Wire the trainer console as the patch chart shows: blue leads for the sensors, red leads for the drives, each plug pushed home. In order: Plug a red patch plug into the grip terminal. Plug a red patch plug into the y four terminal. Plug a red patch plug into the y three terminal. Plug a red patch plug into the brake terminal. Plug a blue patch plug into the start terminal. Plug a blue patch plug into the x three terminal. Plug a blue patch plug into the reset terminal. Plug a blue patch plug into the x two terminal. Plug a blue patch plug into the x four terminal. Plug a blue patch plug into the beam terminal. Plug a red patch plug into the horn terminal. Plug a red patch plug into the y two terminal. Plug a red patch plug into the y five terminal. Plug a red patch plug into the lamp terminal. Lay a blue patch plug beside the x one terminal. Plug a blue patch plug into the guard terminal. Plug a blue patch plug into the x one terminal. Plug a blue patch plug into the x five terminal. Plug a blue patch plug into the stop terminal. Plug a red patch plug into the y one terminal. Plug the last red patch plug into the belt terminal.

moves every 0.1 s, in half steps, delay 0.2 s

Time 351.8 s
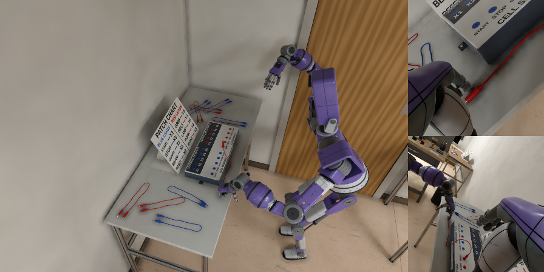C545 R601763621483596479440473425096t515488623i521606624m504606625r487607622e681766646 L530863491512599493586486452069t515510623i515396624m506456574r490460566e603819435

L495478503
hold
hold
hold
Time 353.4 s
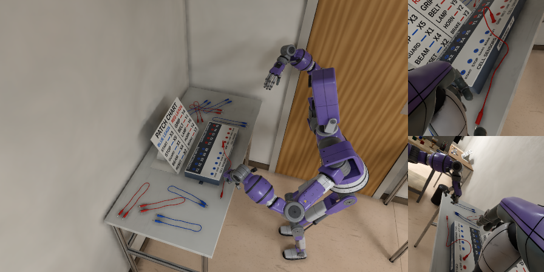C545 R601763621483596479440473425096t515488623i521606624m504606625r487607622e681766646 L537830490513599495549489413026t517482607i516425608m506456574r490460566e597806432

L511468499501512496500t500496498i501505497m500500498r500500498e491480501
Lt500503500i501504500m500500501r500500501e496488499
Lt500499501i500504501m500500501r500500501
Lt500498501
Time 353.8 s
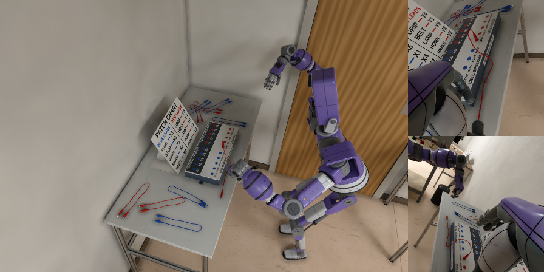C545 R601763621483596479440473425096t515488623i521606624m504606625r487607622e681766646 L540821490515599494534489407015t517474605i518432606m506456573r490460565e594801433

hold
Lt500497499i500504499 B503499500
Lt501492497i502509496m500500497r500500497 B513496499
Lt500499500i500501500m499500500r500499500 B528492499
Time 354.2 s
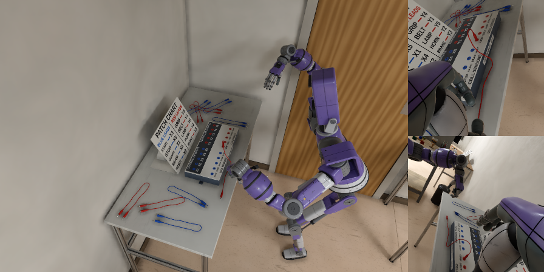C545 R601763621483596479440473425096t515488623i521606624m504606625r487607622e681766646 L540821490515599494534489407012t517473606i517435608m506456574r490460566e594801433

Lt500501501i499497501m500500501r500500501 B542487498
B552484498
B559482497
L499500502500502500500 B561482497
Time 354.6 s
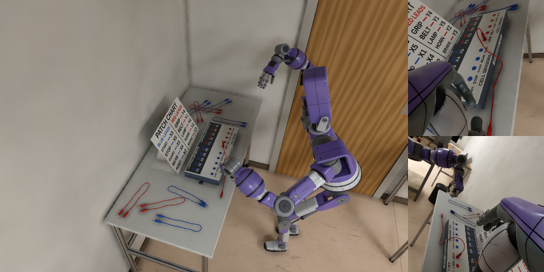C545 R590763625483596479440473425096t515488623i521606624m504606625r487607622e672766649 L528821495515599494534490406009t517470606i518437607m506456574r490460566e584801436

L500500500i500499500 B559483497
B551485498
B539488498
B526492499
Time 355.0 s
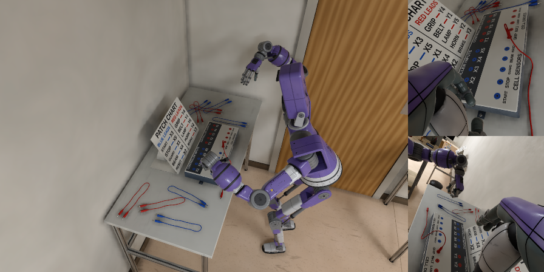C545 R566764634483596479439473425096t515488623i521606624m504606625r487607622e648766657 L503822504515599494532489406011t517471606i518435608m507456574r490460566e560801445

B511497499
hold
hold
hold
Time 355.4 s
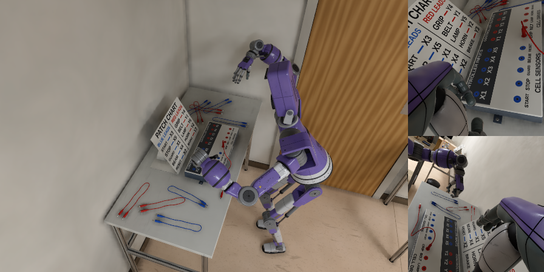C545 R557764637483596479439473426096t515488623i521606624m504606625r487607622e637766662 L493822508515599494532489406011t517471606i518435608m507456574r490460566e547801450

hold
hold
hold
hold
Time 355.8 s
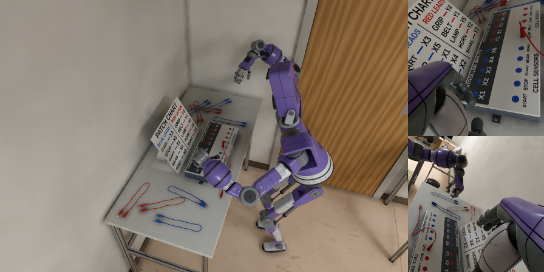C545 R558763637483596479439473426096t515488623i521606624m504606625r487607622e638766661 L494821508515599494532489406011t517471606i518435608m507456574r490460566e548801449

L506476500501514498500
L516454501502530494500
L538444500504548493500
L562454498504564489500e487464502
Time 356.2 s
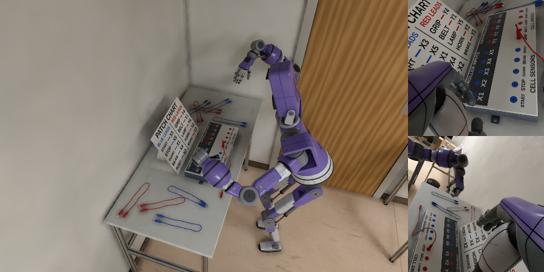C545 R558763637483596479439473426096t515488623i521606624m504606625r487607622e637766661 L495818508515599493526490404011t517471606i518435608m507456574r490460566e547800450

L571470497503572486500e489454496
L567488495501574485500e491452497
L561508500501574485500e490462505
L556526502499576485500e485468514
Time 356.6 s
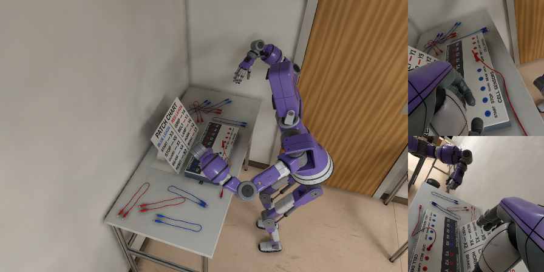C545 R558763637483596479439473426096t515488623i521606624m504606625r487607622e637766661 L507810507518598488481491402011t517471606i518435608m507456574r490460566e544793451

L545542505494574485500e482472523
L537550502492576485500e478472533
L531556502492576487500e476474540
L525560502491574489500e476476545
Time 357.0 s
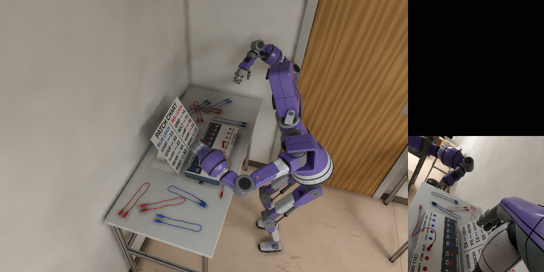C545 R558763637483596479439473426096t515488623i521606624m504606625r487607622e637766661 L518816507518595476433494426011t517471606i518435608m507456574r490460566e541786453

L520564503491574490500e477476549
L516566503490574492500e477474556
L513576504487574494500e476478564
L511582504487572496500e480482565
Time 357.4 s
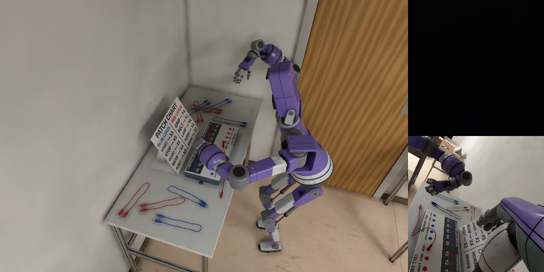C545 R558763637483596479439473426096t515488623i521606624m504606625r487607622e637766661 L522828507509592462405497470011t517471606i518435608m507456574r490460566e537781462

L510582501491562497500e484488560
L507576498494548500500e489492551
L505560497496526501500e494496538
L503540499e497502520
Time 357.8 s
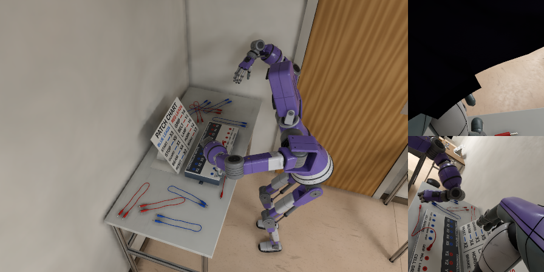C545 R558763637483596479439473426096t515488623i521606624m504606625r487607622e637766661 L524845507492589454401500517011t517471606i518435608m507456574r490460566e532777475

L502520501
hold
L500500500
hold
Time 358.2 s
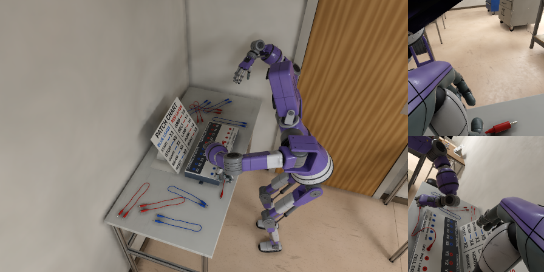C545 R558763637483596479439473426096t515488623i521606624m504606625r487607622e637766661 L524852507488588454403500524011t517471606i518435608m507456574r490460566e532777480

L499500497
L494504481
L489510463
L490528454
L493546459
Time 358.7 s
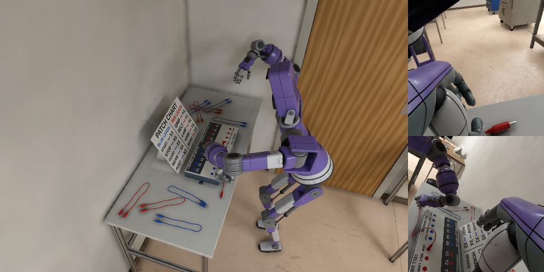C545 R558763637483596479439473426096t515488623i521606624m504606625r487607622e637766661 L524852505488588454403500524011t517471606i518435608m507456574r490460566e532778479

L496560475e503530499
L496560492e500530513
L500546500
L501530503
